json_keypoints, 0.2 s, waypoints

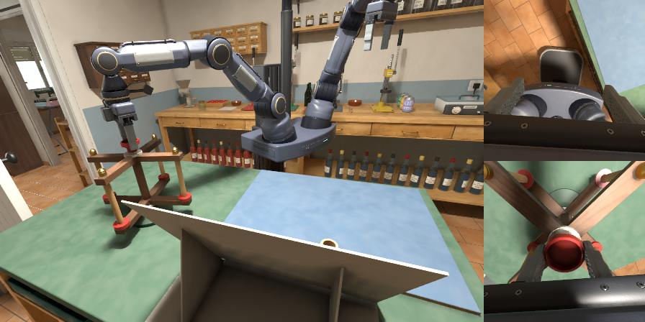R 60 -777 257, 0 -1 -100, 100 9 0, 50. L 378 -8 469, 0 0 -100, 0 -100 0, 110. Base. Camera 766 -880 459, -74 53 -42, 61 79 -7
{"right": {"points": [60.1, -776.6, 376.6, 25.0, -780.6, 256.6, 95.1, -774.3, 256.5]}, "left": {"points": [378.2, -8.5, 588.8, 378.0, -73.3, 468.7, 378.0, 56.7, 468.9]}, "base": [0.0, 0.0, 0.000]}

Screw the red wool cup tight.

{"right": {"points": [59.5, -777.4, 375.6, 31.3, -766.8, 255.6, 88.2, -788.0, 255.7]}, "left": {"points": [378.1, -8.5, 588.8, 377.9, -73.4, 468.8, 377.9, 56.6, 468.9]}}
